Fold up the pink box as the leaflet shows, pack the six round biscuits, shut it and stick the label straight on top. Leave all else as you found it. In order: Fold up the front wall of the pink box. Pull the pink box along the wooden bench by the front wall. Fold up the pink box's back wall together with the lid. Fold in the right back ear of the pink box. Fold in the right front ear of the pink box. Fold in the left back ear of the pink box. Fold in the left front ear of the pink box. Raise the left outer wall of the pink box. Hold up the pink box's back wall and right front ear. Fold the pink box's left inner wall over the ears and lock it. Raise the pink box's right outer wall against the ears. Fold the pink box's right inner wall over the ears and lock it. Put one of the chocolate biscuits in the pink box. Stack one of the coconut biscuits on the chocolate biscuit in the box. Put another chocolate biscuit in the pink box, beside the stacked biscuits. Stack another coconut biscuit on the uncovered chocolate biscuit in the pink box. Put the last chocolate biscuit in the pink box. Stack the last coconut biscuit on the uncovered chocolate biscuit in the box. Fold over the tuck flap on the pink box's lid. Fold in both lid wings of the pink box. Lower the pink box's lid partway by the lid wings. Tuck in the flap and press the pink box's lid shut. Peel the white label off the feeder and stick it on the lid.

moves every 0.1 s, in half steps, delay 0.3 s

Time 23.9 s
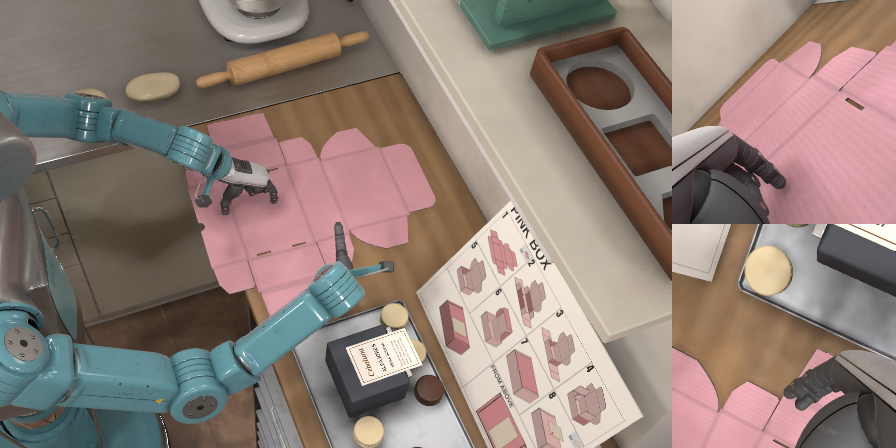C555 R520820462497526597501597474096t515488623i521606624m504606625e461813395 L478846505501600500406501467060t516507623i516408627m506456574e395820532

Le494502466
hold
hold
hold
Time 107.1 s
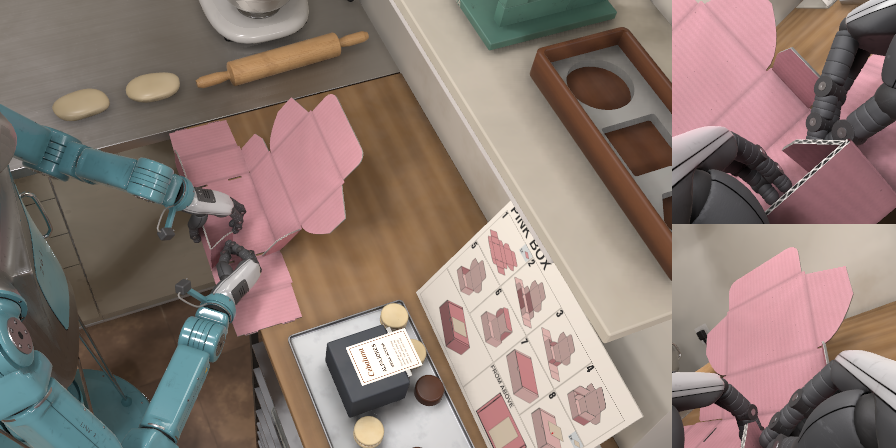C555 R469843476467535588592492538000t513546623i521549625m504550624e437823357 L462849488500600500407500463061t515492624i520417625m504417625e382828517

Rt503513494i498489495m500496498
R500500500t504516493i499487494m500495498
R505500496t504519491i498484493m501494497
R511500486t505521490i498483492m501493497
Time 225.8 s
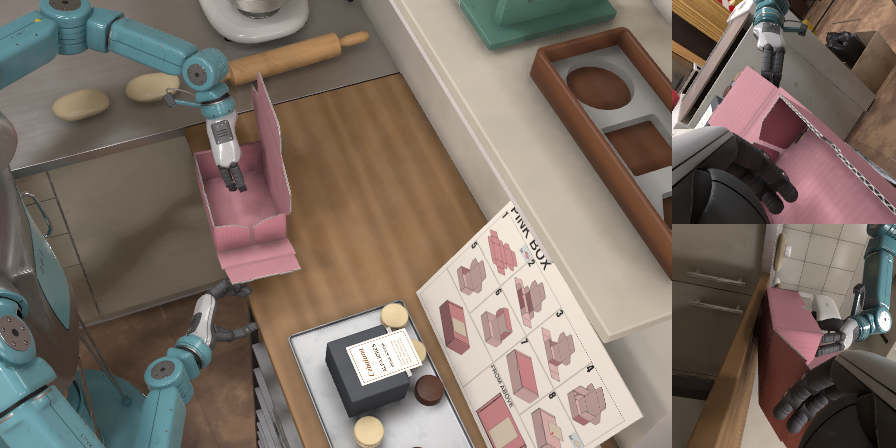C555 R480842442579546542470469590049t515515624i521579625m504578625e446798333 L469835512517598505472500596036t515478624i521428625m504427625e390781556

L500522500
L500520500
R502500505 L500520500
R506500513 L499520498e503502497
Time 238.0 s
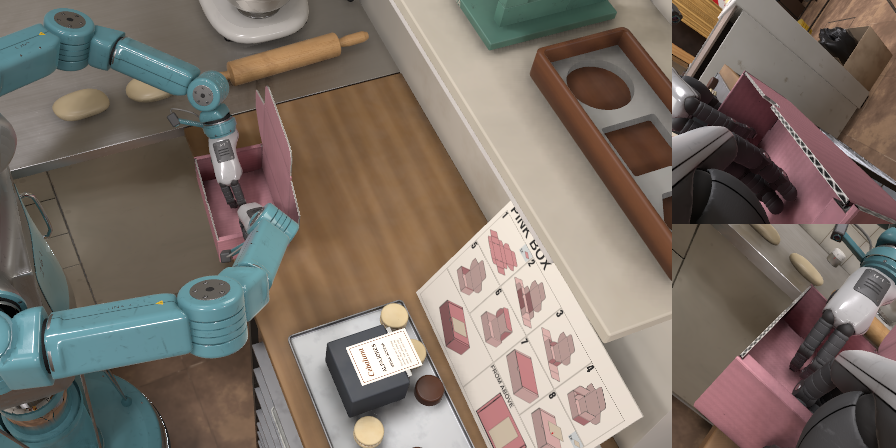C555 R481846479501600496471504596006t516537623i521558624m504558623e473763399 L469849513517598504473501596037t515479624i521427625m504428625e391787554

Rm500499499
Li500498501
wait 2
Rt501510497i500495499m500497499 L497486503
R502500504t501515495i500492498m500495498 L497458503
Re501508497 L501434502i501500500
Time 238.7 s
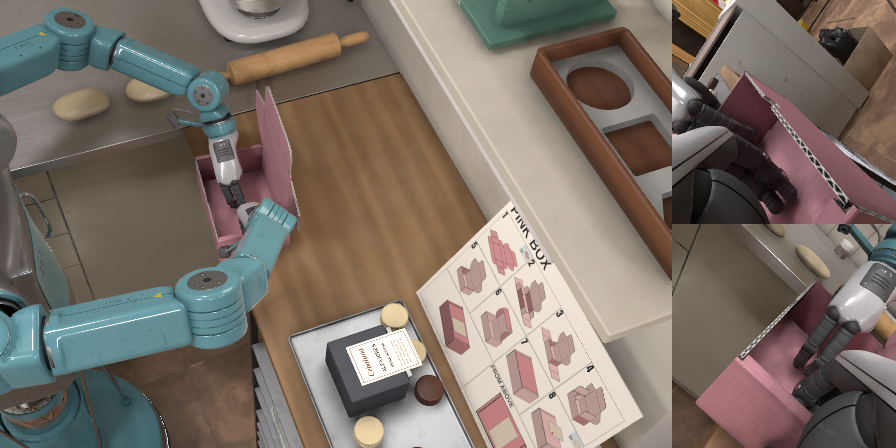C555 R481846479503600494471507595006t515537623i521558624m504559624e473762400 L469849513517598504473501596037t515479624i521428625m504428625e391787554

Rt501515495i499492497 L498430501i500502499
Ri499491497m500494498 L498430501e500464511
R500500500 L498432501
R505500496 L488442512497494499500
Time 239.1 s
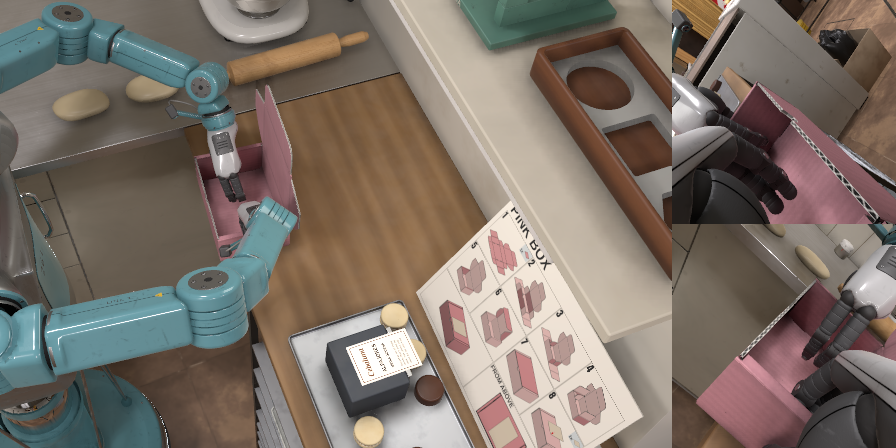C555 R481846480503600494471507595005t516539623i522558625m504559624e473763400 L468838513517598505473500596037t515479624i522426626m504428625e390782556

R510500493500498500500 L476454524496486495500
R517500488 L465460531495482493500
R521502484 L460466533495480493500
R530502478500498500500 L456474535496480495500
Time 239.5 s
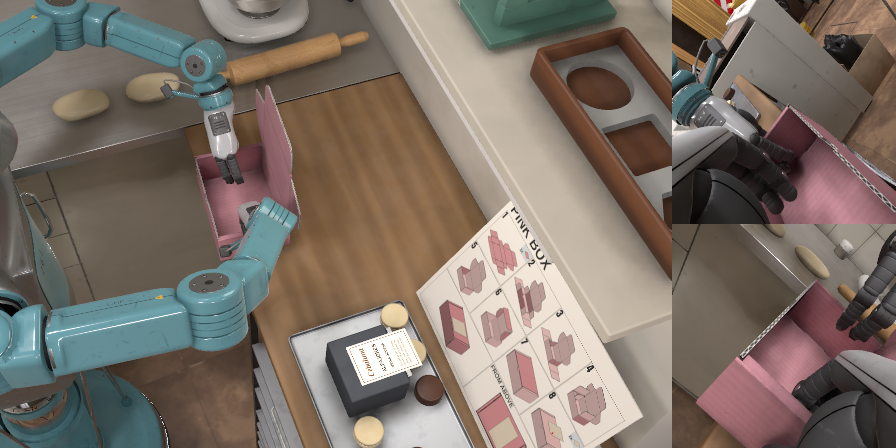C555 R482846479503600494470507595005t515539623i521558625m504559624e473763399 L466826516518598504468502595037t515479624i521428625m504428625e385776560

R535500476 L454478534496482495500
R534500474498498501500 L452484534495482493500
R533500475498498501500 L450486535495482493500
R534500474500498500500 L447490534495482493500
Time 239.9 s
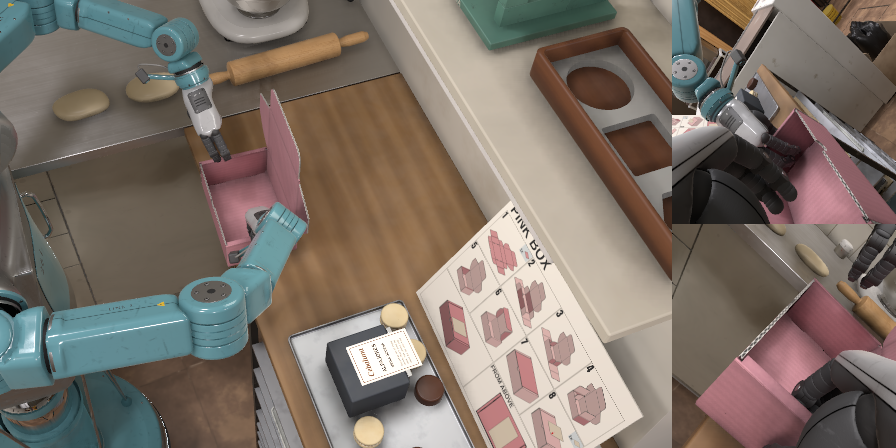C555 R487846476503600494469507595005t515539623i521558625m504559624e474766396 L458820522522598504457505590037t515479624i521428625m504427625e371773565

R534502474500498500500 L448492532496480495500
R533502477500498500500 L449494533496480495500
R533502477500498500500 L447494534495482493500
R532502477500498500500m501493497 L446496535495482493500
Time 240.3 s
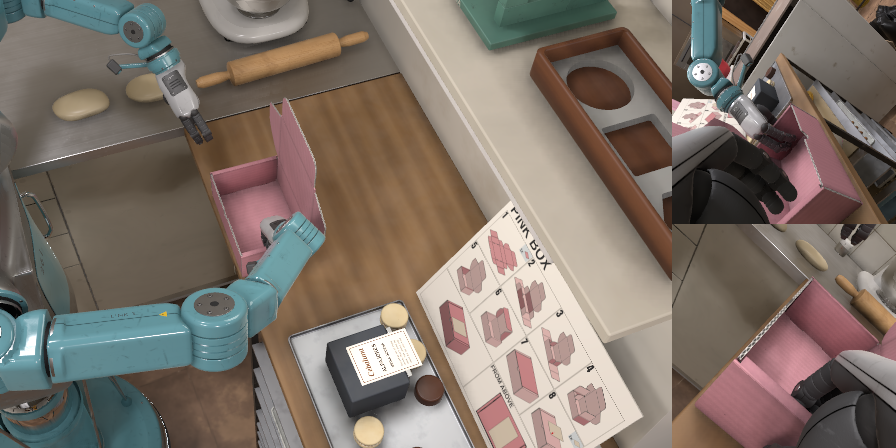C555 R494846470502600494468507594005t515539623i521558625m504559624e474769393 L448817529526597504446511583037t515479624i521428625m504427625e354770567

R529502481499498498500 L450498531496482495500
R522500486 L470500520
R516500491
R508502494 L501500502500500500500
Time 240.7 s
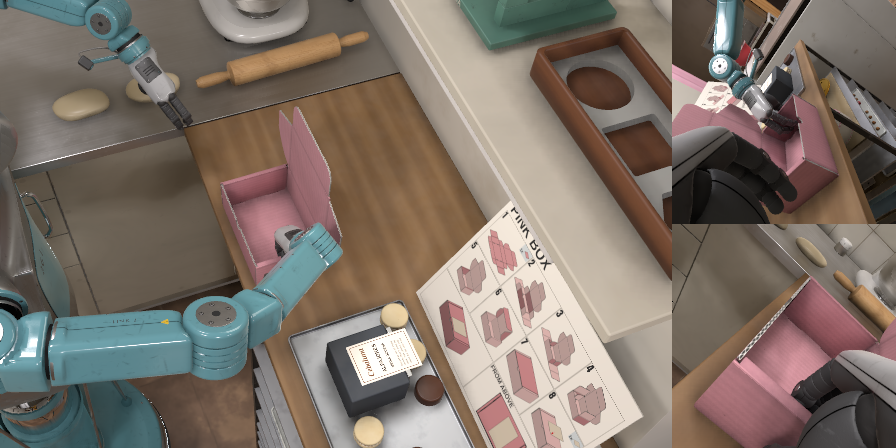C555 R500846466502600494466506594005t515539623i521558625m504559624e474771392 L437816536530595505435516574037t515479624i521428625m504428625e338765566

L500500500
R500500500
hold
Rt503515494i499492497m500492496
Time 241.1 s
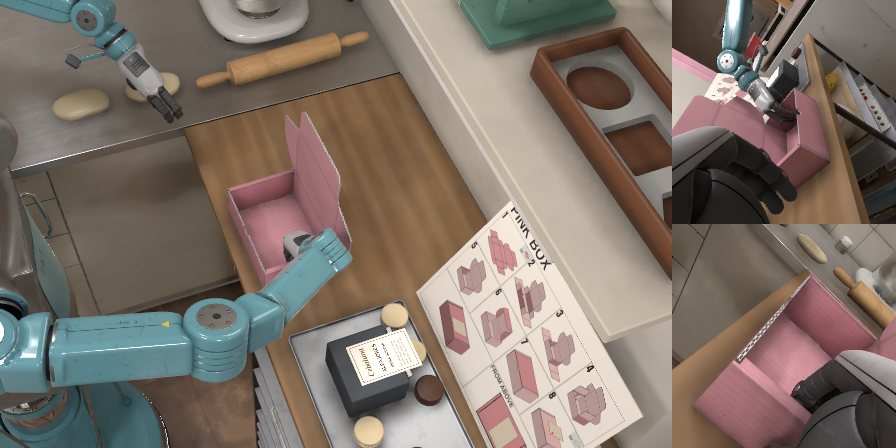C555 R503846464503600494466507594005t515539623i521558625m505559624e474771392 L434816537530595505433517572037t515479624i521428625m504428625e336764565

hold
hold
R498500501
hold
hold
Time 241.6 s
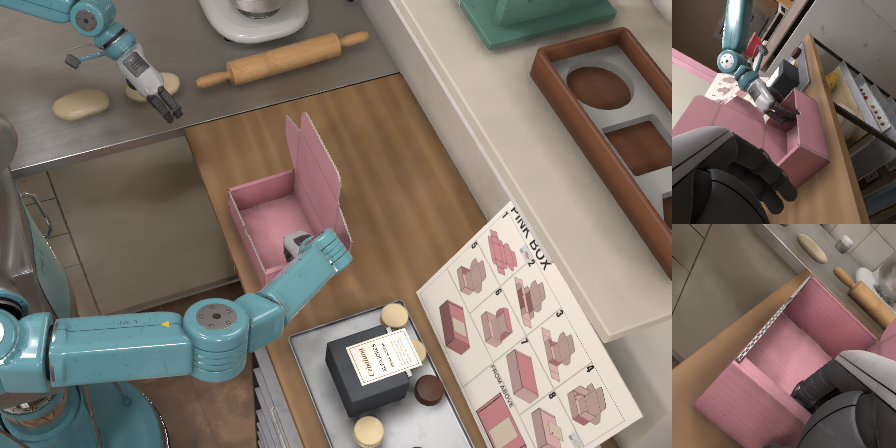C555 R503846464503600494466507594005t515538623i521558625m505559624e474771392 L434816537530595505433517572037t515479624i521428625m504428625e336764565

hold
Rt501508498i500496499m500496499
Rt499500500i500499500m500499500
Rt500499500i500501500m500501500
Rt500499500i500502500m500502500
Rt500498500i500503500m500503500
Rt500498500i500503500m500503500
Rt500490500i500508500m500509500
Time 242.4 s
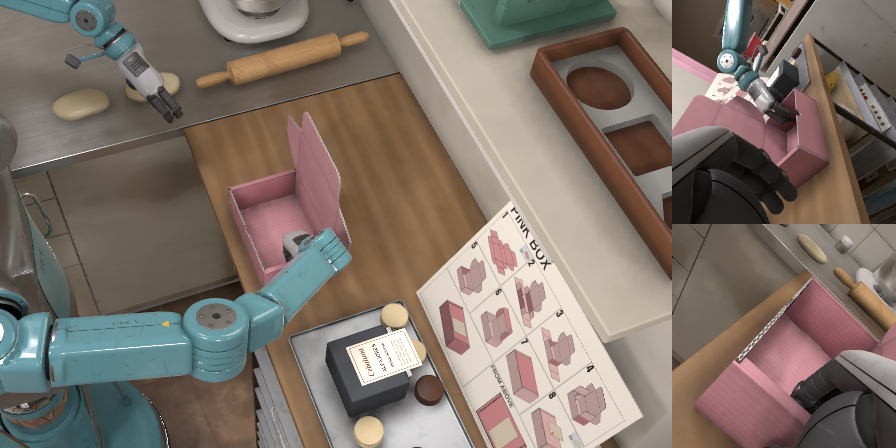C555 R503846464503600494466507594009t515536624i521560625m504560625e474771392 L434816537530595505433517572037t515479624i521428625m504428625e336764565

Rt500484500i500513500m500514500
Rt500480500i500518500m500517500
Rt500480500i500519500m500519500
Rt500483500i500516500m500516500
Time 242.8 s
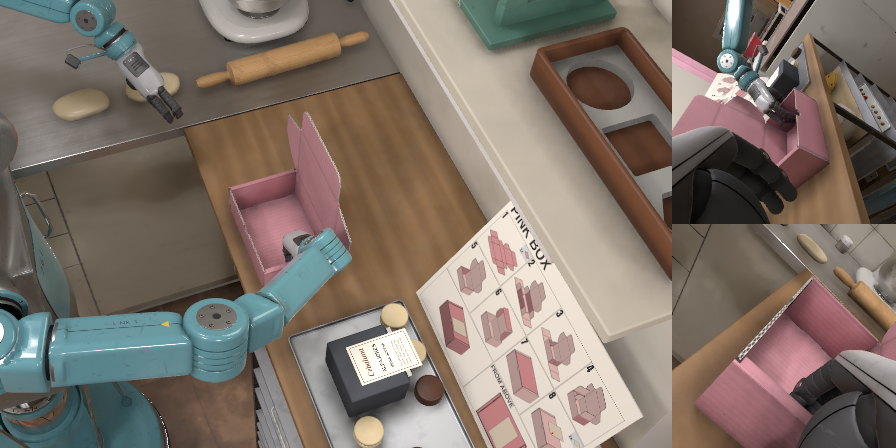C555 R503846464503600494466507594025t515528624i521567625m504569625e474771392 L434816537530595505433517572037t515479624i521428625m504428625e336764565

Ri500510500m500509500
hold
hold
hold
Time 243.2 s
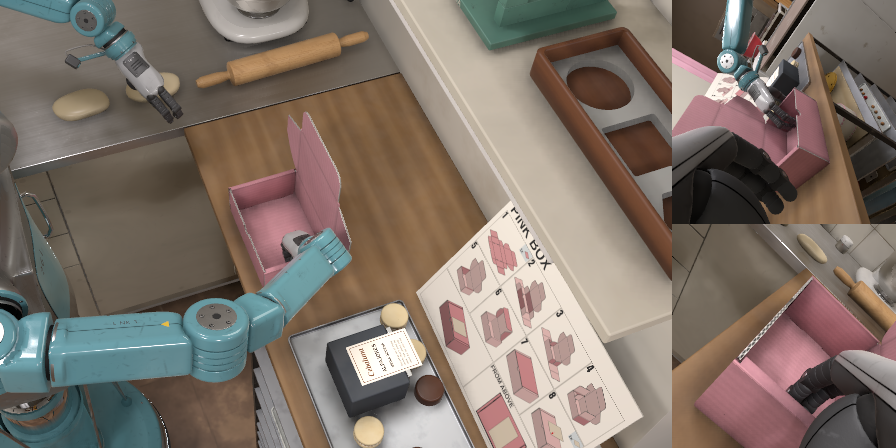C555 R503846464503600494466507594067t515506624i521588625m504589625e474771392 L434816537530595505433517572037t515479624i521428625m504428625e336764565

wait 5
R499480498504500498500
R497446497508502494500e508456464
R496418495511504491500
R494410496513506490500
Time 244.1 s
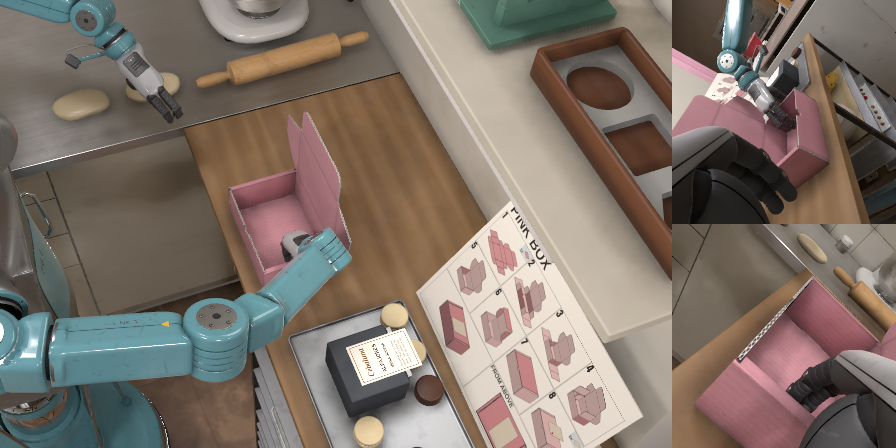C555 R503846464503600494466507594069t515505624i521589625m504589625e474770391 L434816537530595505433517572037t515479624i521428625m504428625e336764565

R495430498512506493500
R497464499
hold
hold
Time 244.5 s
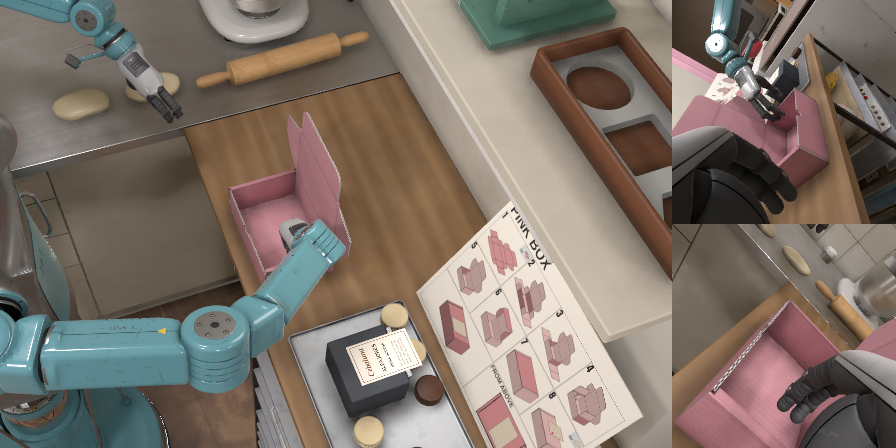C555 R502829464510600502469501595069t515505624i521589625m504589625e475759381 L434816537530595505433517572037t515479624i521428625m504428625e336764565

hold
R501476469500508500500
R507452436501516502500e492456433
R513448411502520504500
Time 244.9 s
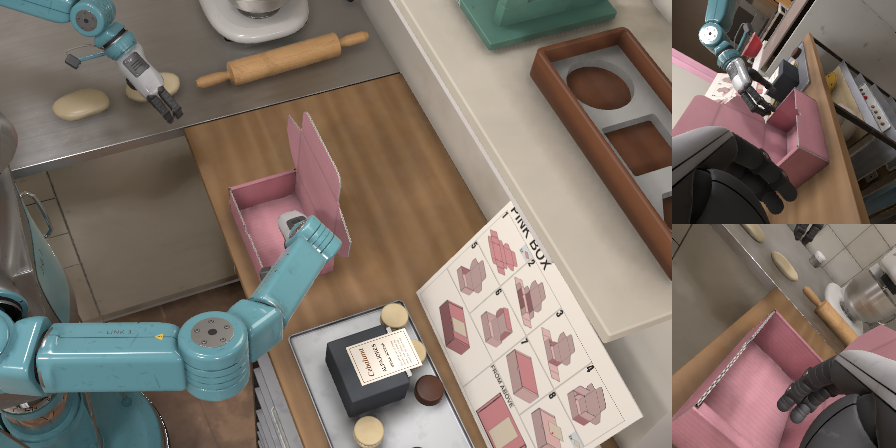C555 R502827464510599503470500595069t515505624i521589625m504589625e475758380 L434816537530595505433517572037t515479624i521428625m504428625e336764565

R517462405500518504500
R523474403500518504500
R525480404500520504500e476486425
R526486401499520503500
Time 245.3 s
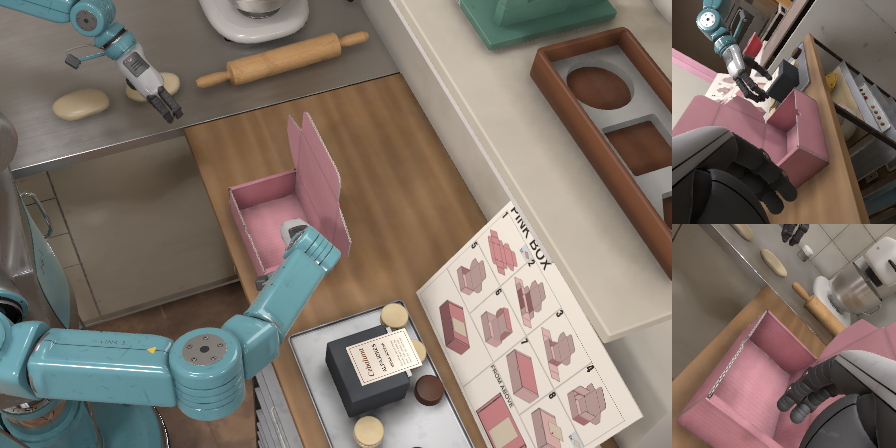C555 R504818448509600503482499598069t515505624i521589625m504589625e473751364 L434816537530595505433517572037t515479624i521428625m504428625e336764565

R528492400499520503500
R528500400500520504500
R531500403500520504500
R531504403499520503500e473506453 Le500502500
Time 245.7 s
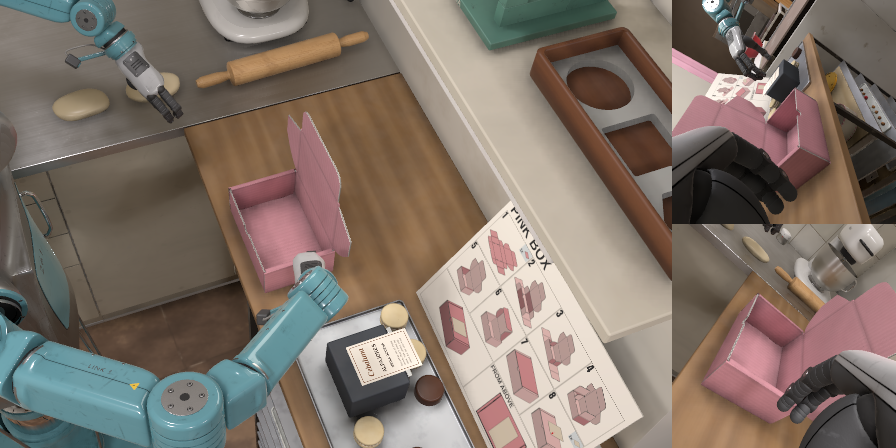C555 R510815427507600502496499600069t515505624i521589625m504589625e467750348 L434816537530595505433517572037t515479624i521428625m504428625e336763565

R531510403499520503500
R534512404499520503500
R538516407499520503500
R540522408499520503500
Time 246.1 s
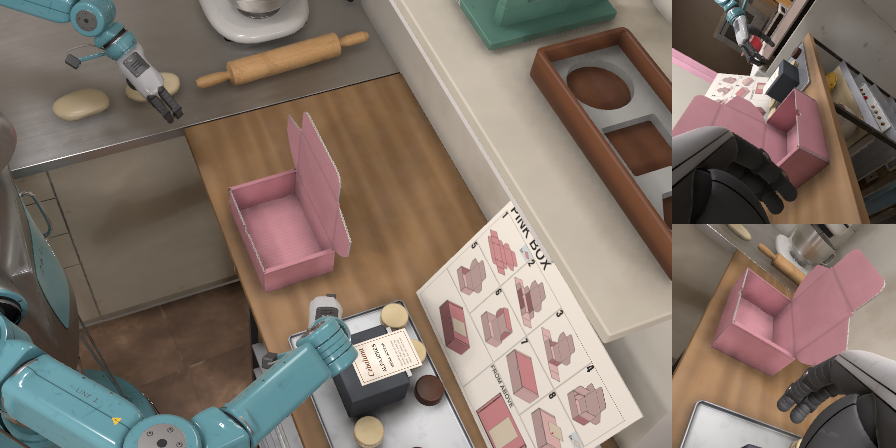C555 R515815409505600501509498600069t515505624i521589625m504589625e461753337 L434816537530595505433517572037t515479624i521428625m504428625e336763565

R542526412500520504500e493512490
R544532413499518503500
R549536417499518503500
R551546423499520503500
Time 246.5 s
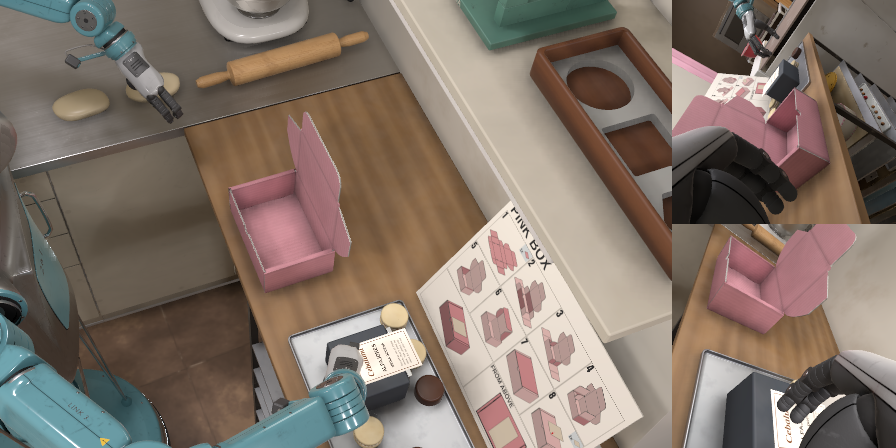C555 R524820387502600501525499597069t515505624i521589625m504589625e458756333 L434816537530595505433517572037t515479624i521428625m504428625e336764565

R549548432499520503500
R532532459
R511512486
R501502497499502498500
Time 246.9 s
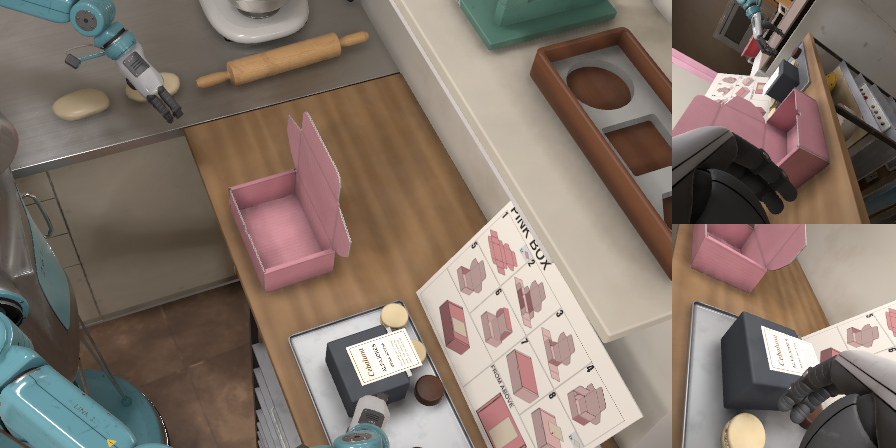C555 R535829371500600500538500592069t515505624i521589625m504589625e461762336 L434816537530595506433517572037t515479624i521428625m504428625e336764565

R500500500
hold
R500500500
R496500500 B501499501
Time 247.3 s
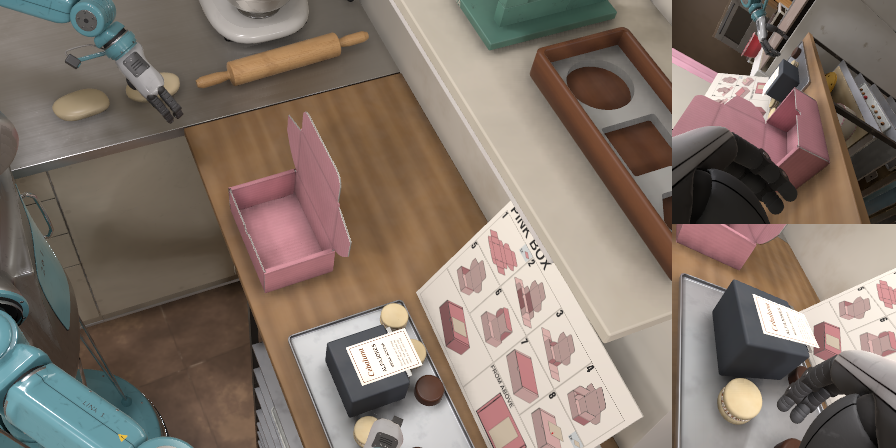C555 R536830369501600500540500592069t515505624i521589625m504589625e462763337 L434816537530595505433517572037t515479624i521428625m504428625e336764565

R493500499 B502498502
R490500498 B503497502
R489500494 B504497503
R484500494500502500500 B505496504
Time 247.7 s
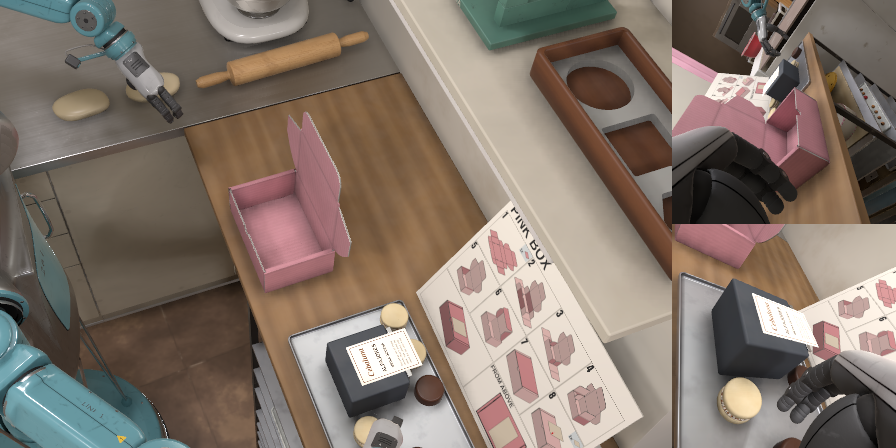C555 R536830369501600500540500592069t515505624i521589625m504589625e462763336 L434816537530595506433517572037t515479624i521428625m504428625e336764565

R480500494 B506495505
R478500494501502502500 B506494505
R476500491501504502500 B507493506
R473500492500504500500 B508492507
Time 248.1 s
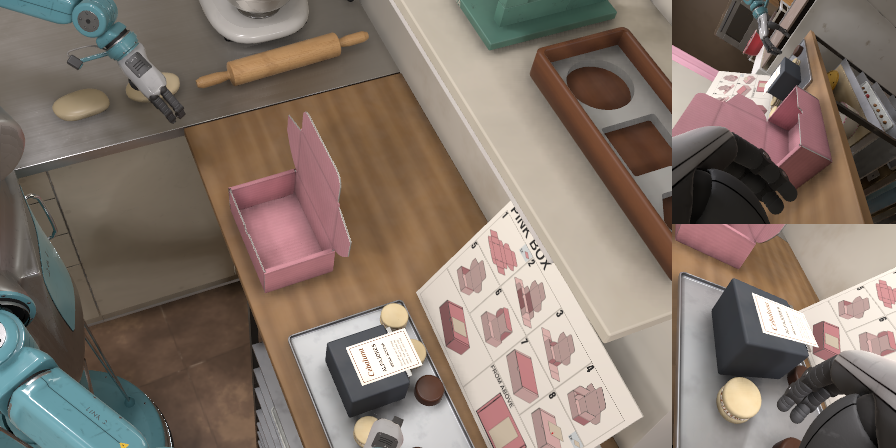C555 R536830369501600500540500592069t515505624i521589625m504589625e463762333 L436816537530595506432517571037t515479624i521428625m504428625e337764564

R470500491 B509492508
R469500490500502500500 B509492508
R467500489500504500500 B510491508
R462500488500504500500 B511490509
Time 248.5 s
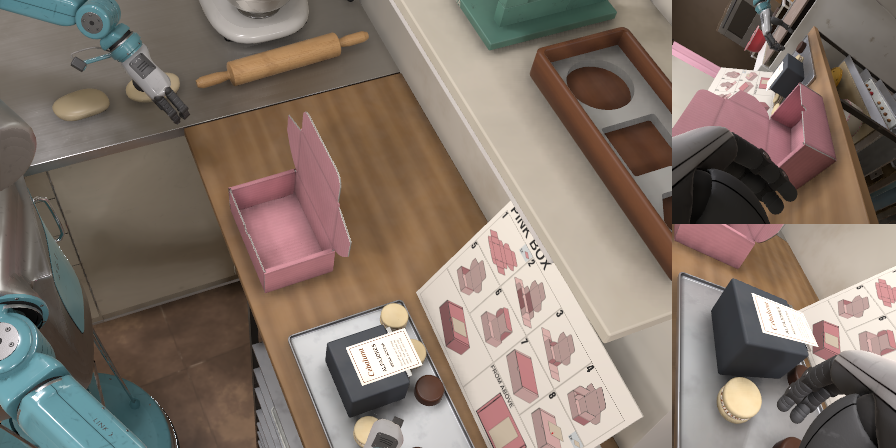C555 R536830369501600500540500592069t515505624i521589625m504589625e464762327 L438816537530595506431517570037t515479624i521428625m504428625e339764561

R462500488501504502500 B511490509
R462502488501504502500 B511490510
R459500487500504500500 B511489510
R458500488500504500500 B512489510
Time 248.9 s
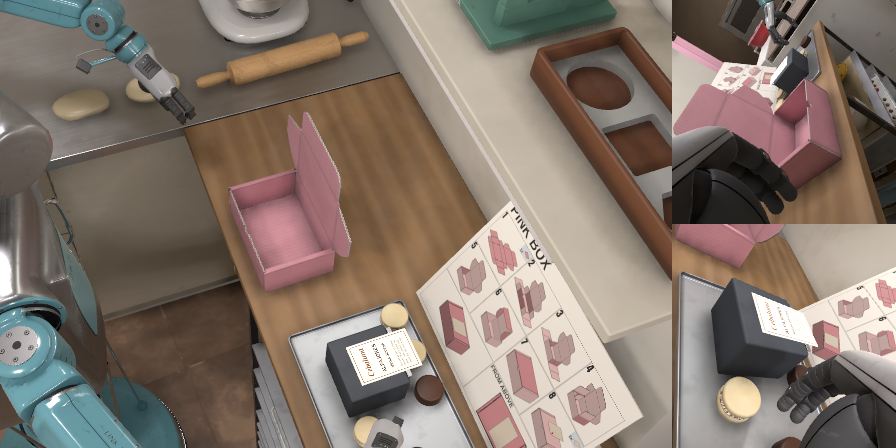C555 R536830369501600500540500592069t515505624i521589625m504589625e466762321 L441816537530595507429517568037t515479624i521428625m504428625e341764559

R459500486500504500500 B513489510
R458500488500504500500 B513489511
R458500488501504502500 B512489511
R458500488501504502500 B512489510
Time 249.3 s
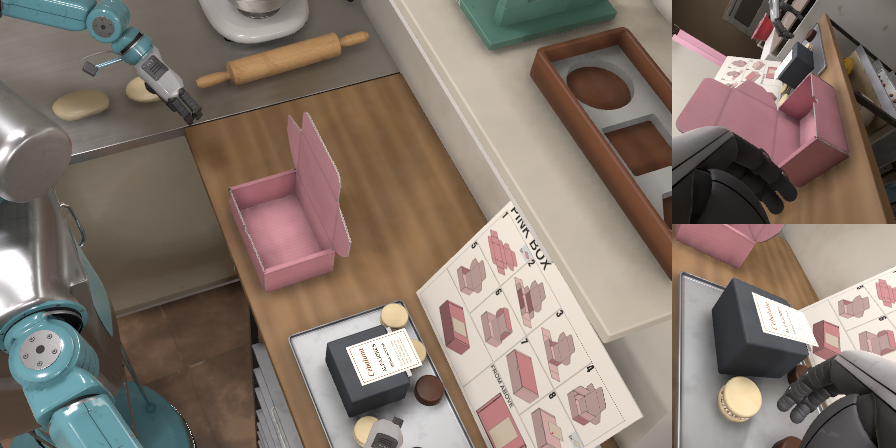C555 R536830369501600500540500592069t515505624i521589625m504589625e468763315 L444816536529595508427517566037t515479624i521428625m504428625e344764555

R457500486500504500500 B512488510
R458500488500504500500 B512488510
R459500487501504502500 B512489510
R459500487501504502500e460510483 B512490510
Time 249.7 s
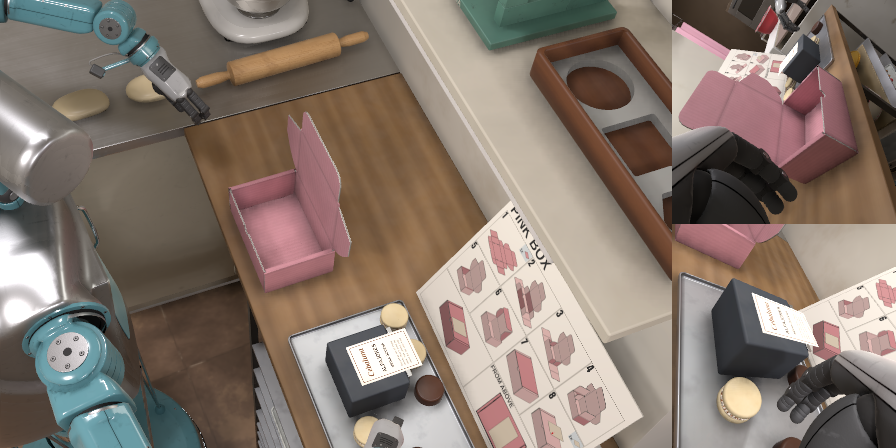C555 R536830369501600500540500592069t515505624i521589625m504589625e470765310 L448816536529595509424517563037t515479624i521428625m504428625e347764552

R460500489500504500500 B511490510
R463500490500504500500 B510490509
R465500489500504500500 B510491509
R467500489e465512489 B510491508
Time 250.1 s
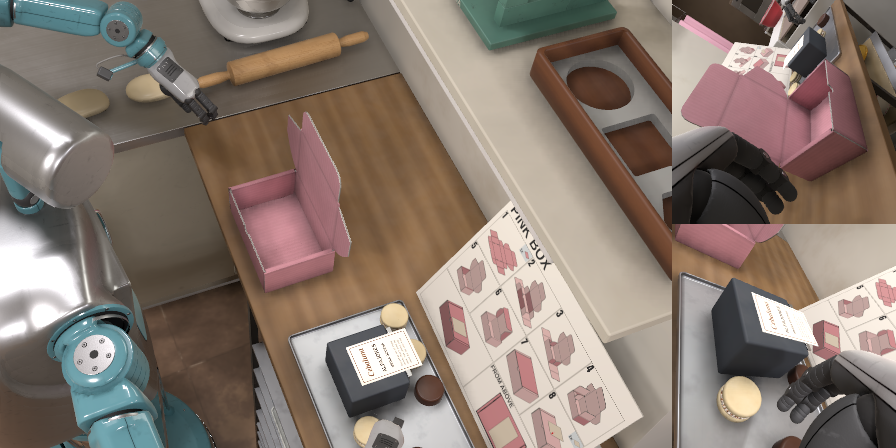C555 R536830369501600500540500592069t515505624i521589625m504589625e472766307 L451816536529595510422517561037t515479624i521428625m504428625e350764549

R470500491500502500500 B509492508
R473500492501504502500 B508493507
R474500492 B507493506
R477500493500502500500 B507493505
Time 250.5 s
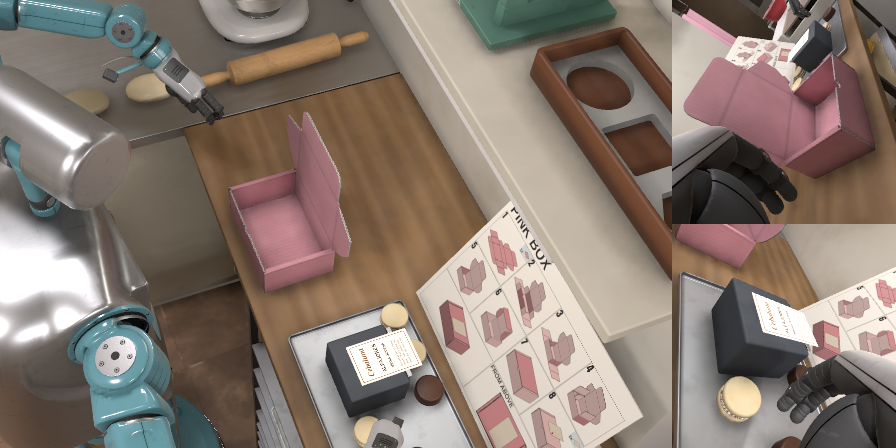C555 R537830369501600500540500592069t515505624i521589625m504589625e473768305 L454816537529595511421517559037t515479624i521428625m504428625e352764546

R480500494500502500500 B506494505
R484500494 B505496505
R485500496500502500500 B504497504
R488500499 B503497503
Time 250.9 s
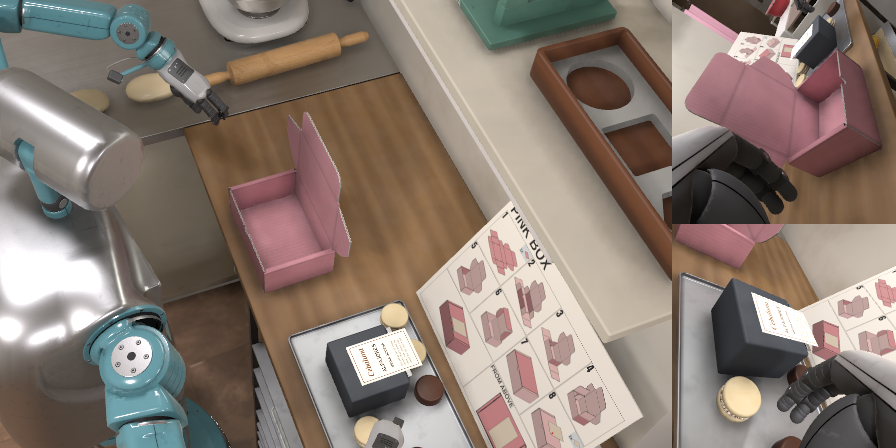C555 R537830369500600500540500592069t515505624i521589625m504589625e474769303 L456816536528595511420517558037t515479624i521428625m504428625e354764545

R493500499 B502498502
R497500497
R497500499
hold
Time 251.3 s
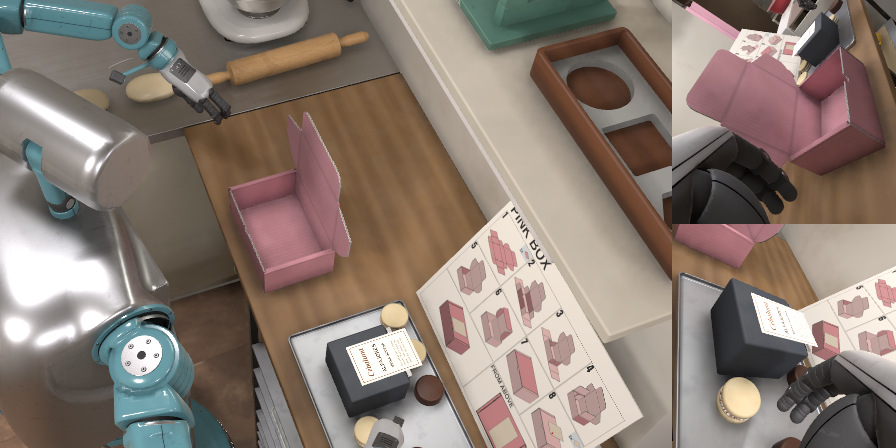C555 R537830369500600500540500592069t515505624i521589625m504589625e474769303 L456816537528595512420517557037t515479624i521428625m504428625e355764544

hold
hold
R503510488500490500500
R506522478500478500500
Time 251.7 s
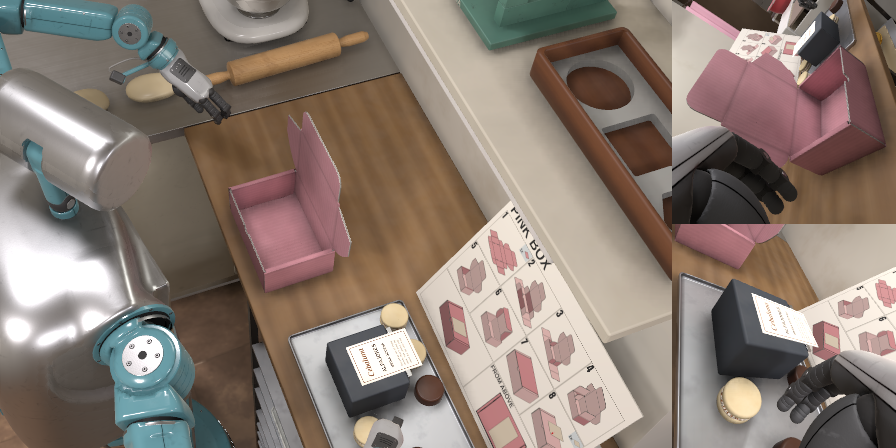C555 R536830369500600500540500592069t515505624i521589625m504589625e474769303 L456816537528595512420517557037t515479624i521428625m504428625e355764544

R505530476500472500500
R505534481500472500500
R502538486500474500500
R501540493500474500500
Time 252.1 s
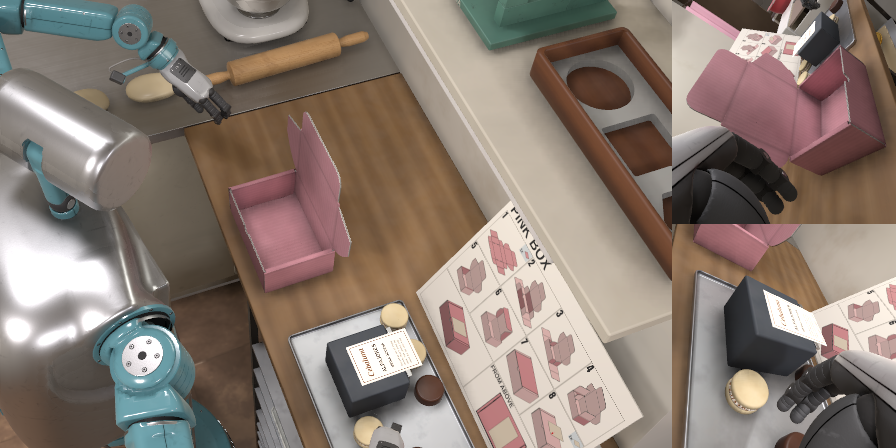C555 R537834366500600500528500596069t515505624i521589625m504589625e475769304 L456816537528595512420517557037t515479624i521428625m504428625e355764544

R501542497500484500500
R500542500
R500536500
R500530500
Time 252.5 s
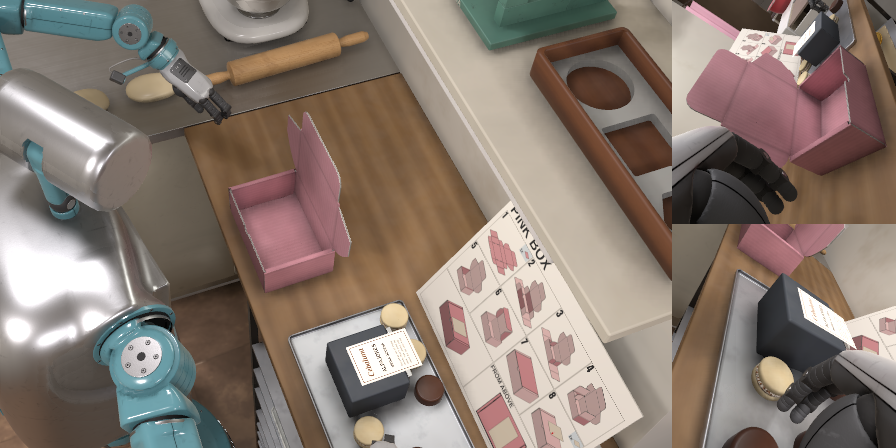C555 R538844364500600501511499599069t515505624i521589625m504589625e481770305 L456816537528595512420517557037t515479624i521428625m504428625e355764544

hold
R500506500
hold
hold
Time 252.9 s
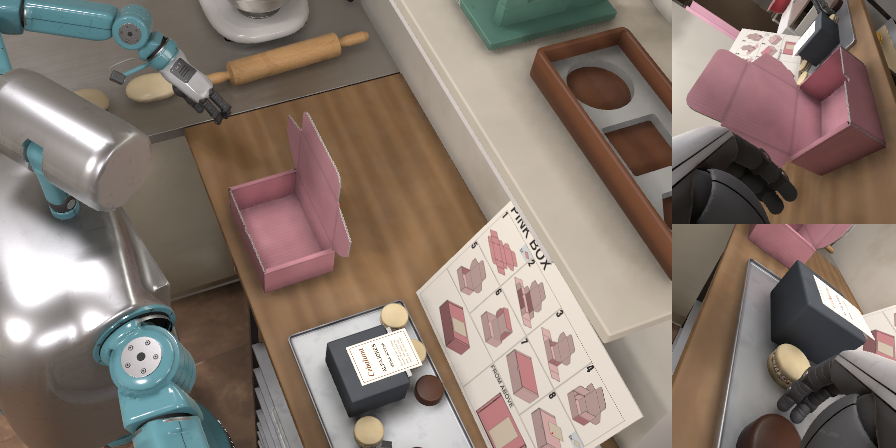C555 R538849364500600500512500599069t515505624i521589625m504589625e483770306 L456816537528595512420517557037t515479624i521428625m504428625e355764544

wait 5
Rt500507501i500495500m500495501
hold
Ri500495500m500495500
Rt500504500i500495500m500495500
Ri500495500m500495500
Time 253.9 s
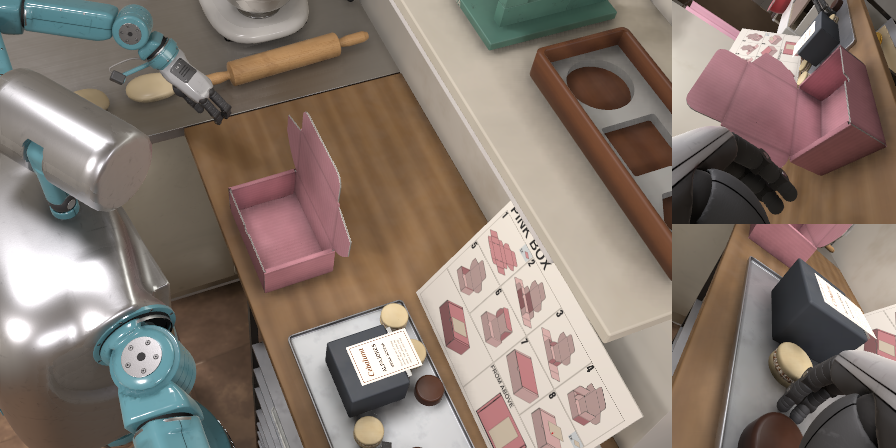C555 R538849364500600500512500599061t515509625i521585625m504585625e483770306 L456816537528595512420517557037t515479624i521428625m504428625e355764544

Rt500502500i500495500m500495500
Rt500503500i500495500m500495500
Rt500504500i500495500m500495500
Ri500495500m500495500
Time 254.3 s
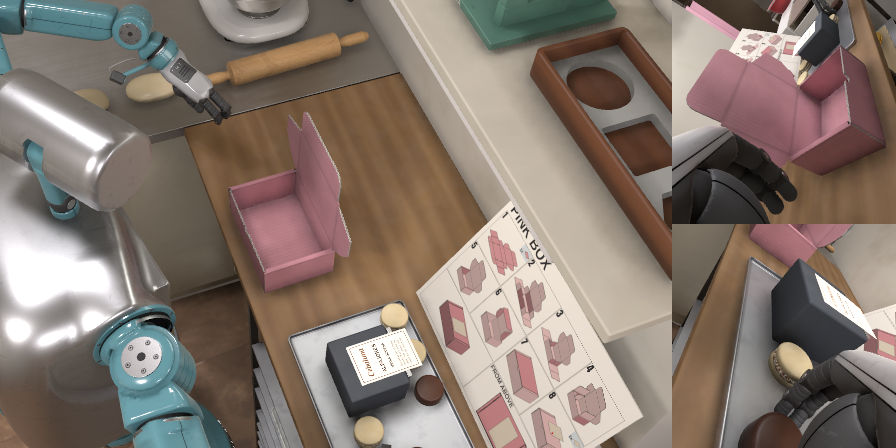C555 R538849364500600500512500599052t515513625i521580625m504580625e483770306 L456816537528595512420517557037t515479624i521428625m504428625e355764544

Rt500500499i500499500m500499500
Rt500505499i500497499m500499499
Rt501510499i500495499m500498499
Rt501513499i500493499m500497499
hold
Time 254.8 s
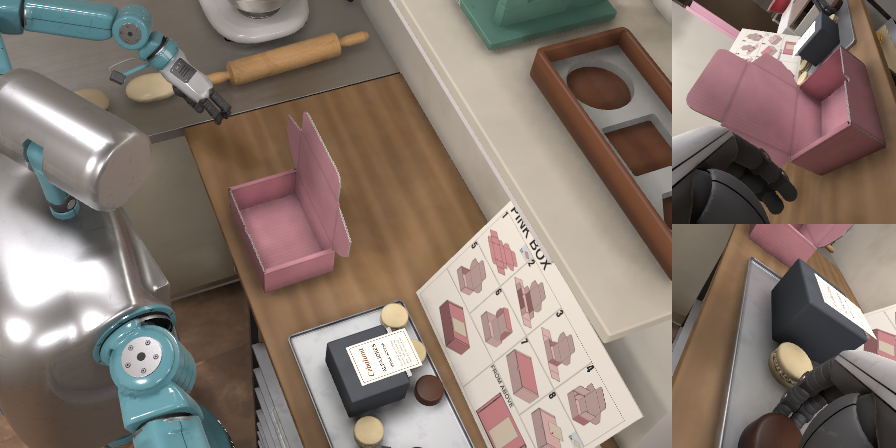C555 R538849364500600500512500599048t515513624i521576626m504576626e483770306 L456816537528595512420517557037t515479624i521428625m504428625e355764544

Rt501512498i499492499m500495499
hold
hold
R500492500
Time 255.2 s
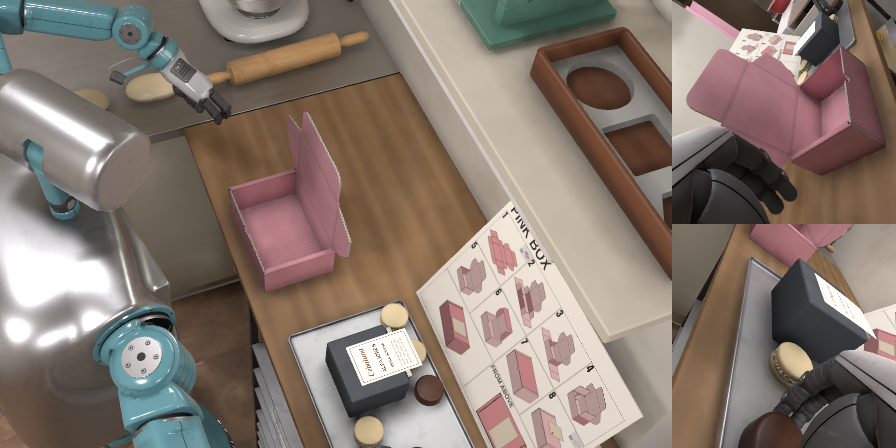C555 R538849364500600500512500599045t515516624i522576625m504576625e483770306 L456816537528595512420517557037t515479624i521428625m504428625e355764544

R499482498
R499466498
R496450502
R493430514
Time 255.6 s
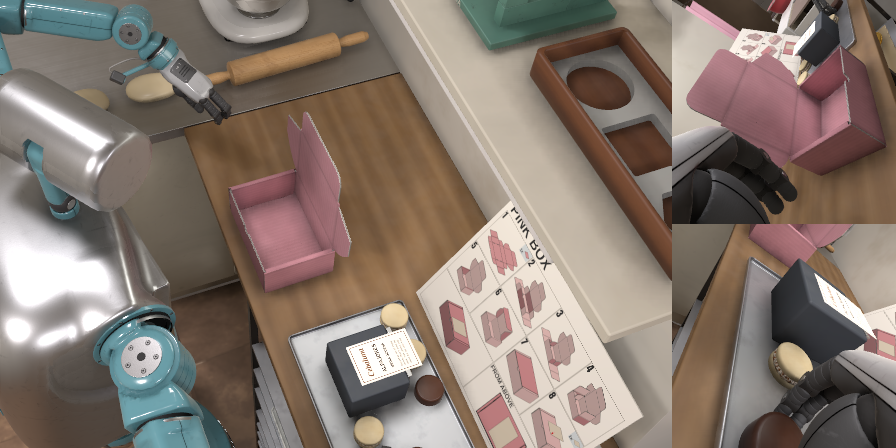C555 R538848364500600500512500599045t515516624i521575625m504576625e482769306 L456816537528595512420517557037t515479624i521428625m504428625e355764544

R487416530
R478420554
R469434573e508496503
R464450586500498500500
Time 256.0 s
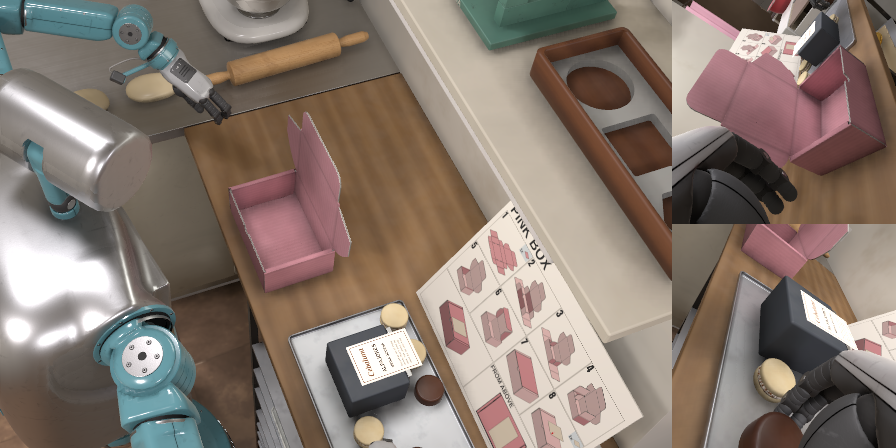C555 R537836365501600500512499599045t515516624i521575625m504576625e479768304 L456816537528595512420517557037t515479624i521428625m504428625e355764544

R463460591
R461468594t500512499i500492499
R461474596
R459480595
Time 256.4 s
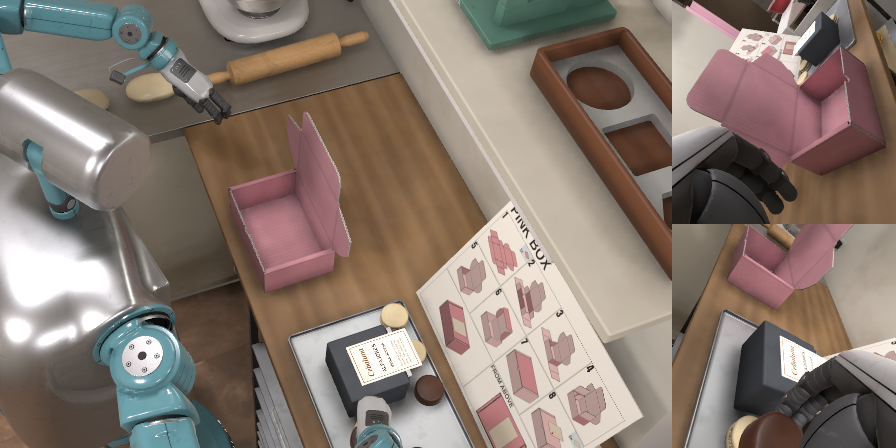C555 R529822383501600500511500599045t515516624i521575625m504575625e482766306 L456816537528595512420517557037t515479624i521428625m504428625e355764544

R459484595
R459488595
R459490595
R458490597
